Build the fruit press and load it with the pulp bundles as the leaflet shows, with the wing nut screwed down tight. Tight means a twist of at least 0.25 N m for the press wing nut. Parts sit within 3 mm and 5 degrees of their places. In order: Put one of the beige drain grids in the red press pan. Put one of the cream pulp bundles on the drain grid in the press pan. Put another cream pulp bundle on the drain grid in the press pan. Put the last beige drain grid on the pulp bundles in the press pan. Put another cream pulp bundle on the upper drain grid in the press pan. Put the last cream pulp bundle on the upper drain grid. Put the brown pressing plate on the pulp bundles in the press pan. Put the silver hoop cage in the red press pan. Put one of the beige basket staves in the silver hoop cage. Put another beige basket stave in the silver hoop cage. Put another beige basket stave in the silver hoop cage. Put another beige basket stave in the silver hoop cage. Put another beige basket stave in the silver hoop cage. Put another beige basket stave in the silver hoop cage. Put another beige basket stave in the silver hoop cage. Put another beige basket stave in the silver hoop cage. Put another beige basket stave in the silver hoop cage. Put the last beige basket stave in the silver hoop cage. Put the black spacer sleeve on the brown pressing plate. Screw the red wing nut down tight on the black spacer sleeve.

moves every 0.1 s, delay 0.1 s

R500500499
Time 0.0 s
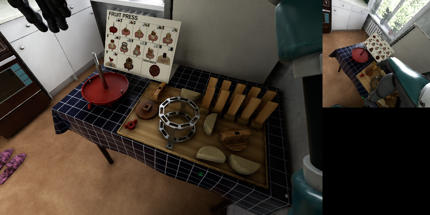C550 R454525297499600500502500600096t515488623i521606624m504606625r487607622l472604602e531498291

B501503499
B502510496
R498500499 B505520491
B508531487
B511540484
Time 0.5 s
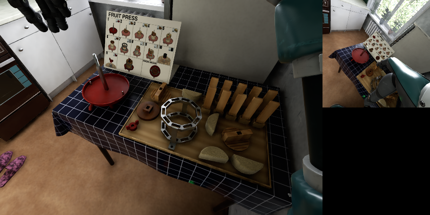C550 R453525297499600500502500600096t515488623i521606624m504606625r487607622l472604602e531499291

B512547481
B514553478
B515558475
B517560474
B517561474
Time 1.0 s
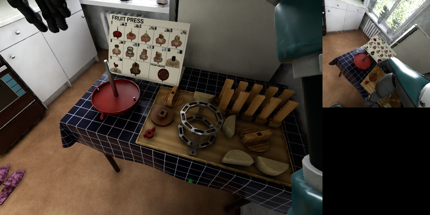C550 R454525297499600500502500600096t515488623i521606624m504606625r487607622l472604602e533499291

B516561474
B515559475
B514554477
B513548480
B511542482
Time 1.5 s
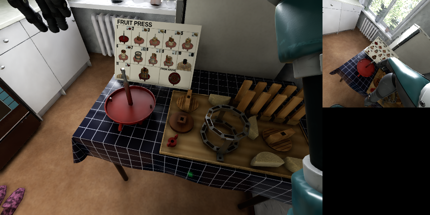C550 R454525297499600500502500600096t515488623i521606624m504606625r487607622l472604602e534498291

B509534486
B506524490
B504514494
hold
hold
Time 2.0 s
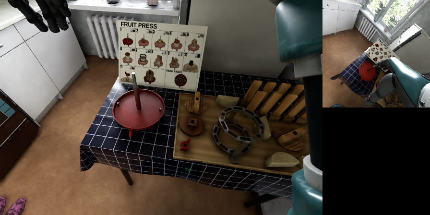C550 R454525297499600500502500600096t515488623i521606624m504606625r487607622l472604602e533498291

hold
hold
hold
hold
hold
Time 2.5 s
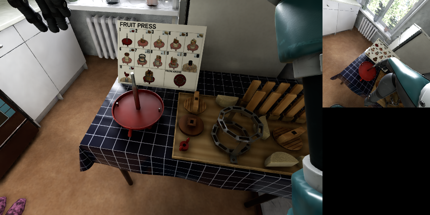C550 R454525297499600500502500600096t515488623i521606624m504606625r487607622l472604602e531498291

hold
R500499499
R500493499e500494500
R500485499e500485500
R499478498e500479500
R499476498e500478500
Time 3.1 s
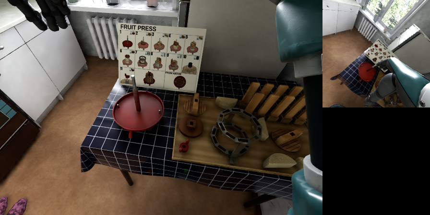C550 R454525297499600500503500600096t515488623i521606624m504606625r487607622l472604602e531499291

R500478499e500479501
R500485499e501483502
R500493499
hold
hold
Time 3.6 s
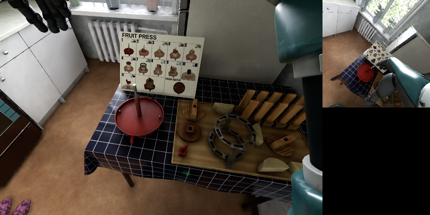C550 R454525297499600500502500600096t515488623i521606624m504606625r487607622l472604602e531498291

hold
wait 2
Rr500499500
Ri501500500m501500500r500480501l501492504
Ri502500500m502500500r501448487l503463506
Ri502500500r502438457l507439486
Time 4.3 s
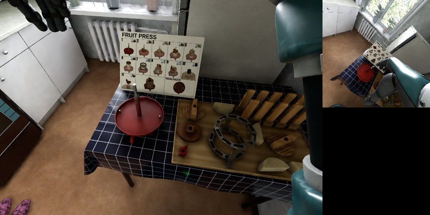C550 R454525297499600500502500600096t515488623i522605624m504606625r487594623l472599605e531498291

Rr502459447l506447460
Rr502486461l505474456
Rr501499488l501496474
Rr500500498l500500492
R501502500t500502501i500494501m500497500r500500497l500501495
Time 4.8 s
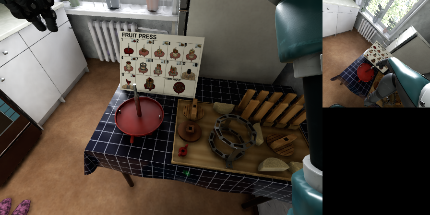C550 R454525297499600500502500600096t515488623i523606624m506606625r490540570l479539564e531498291

R508510506500496500500t500508501i500489501m500492500e517499502
R516519514500492501500t500511501i501486501m500488500e534497501
R527529523500488501500t500512501i501488500m500488500l500500499e551500501
R535538529500485501500t500512500i500489500m500488500e558514509
R538543532499483501500t500512500i500489500m500488500e560531517
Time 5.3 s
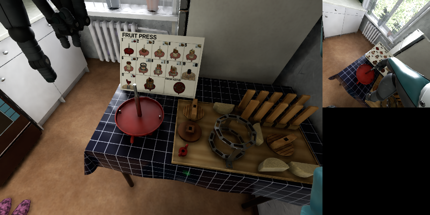C550 R462535305498600500489500599075t515500625i524589626m506593625r490540566l479539560e544498292

R538544533499483502500t500512500i500488500m500488500e557548522
R537543533500483502500t500512500i500494500m500488500e555555518
R536543532500483501500t500509500i500495500m500495500e553554509
R536543532500483501500t500503500m500495500e551551500
R536544532499482501500t500503500e547548493
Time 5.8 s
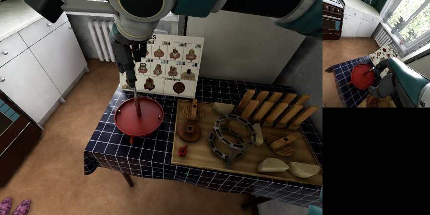C550 R482559323496600498458500591044t515517625i524576626m506577625r490540566l479539560e574522300

R536544532499482501500t500504499i500496499m500496499r500500499l500500499
R536543533500483501500t500501500i500499500m501499500r500501500l501500500
R537543533500483501500
R537544533499483501500t500499500r500500501
R536544533499483501500
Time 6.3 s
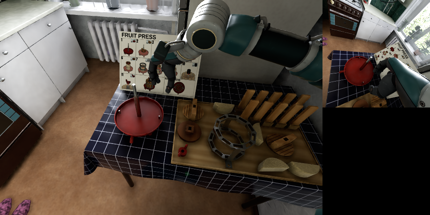C550 R502583341495600495431500573040t515519624i524574626m507574625r490541566l479539560e595546295

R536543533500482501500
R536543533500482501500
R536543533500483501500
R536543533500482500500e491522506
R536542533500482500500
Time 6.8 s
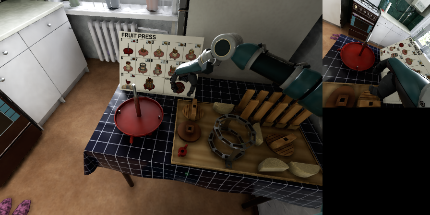C550 R522606360496600492412500547040t515519624i524574626m507574625r490540566l479539560e599563292

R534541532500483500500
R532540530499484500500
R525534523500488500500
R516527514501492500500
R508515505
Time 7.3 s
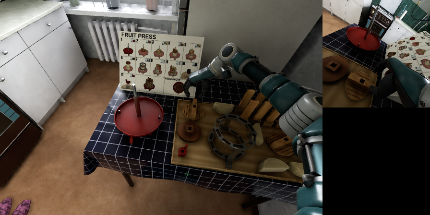C550 R539627375497599489402500522040t515519624i524574626m507574625r490540566l479539560e586573299

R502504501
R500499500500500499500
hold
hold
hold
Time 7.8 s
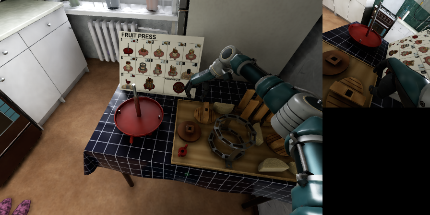C550 R540630376498599489402500520040t515519624i524574626m507574625r490540566l479539560e583574301

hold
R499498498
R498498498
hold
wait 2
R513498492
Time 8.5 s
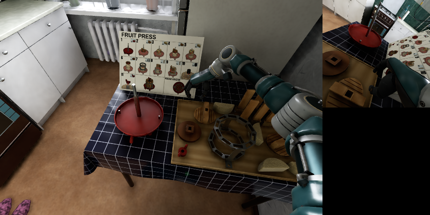C550 R540630376498599490402500520040t515519624i524574626m507574625r490540566l479539560e583574301

R527498485501501500500e523498486
R534498483e526497482
R529499484
R516499490500501500500
R504499496
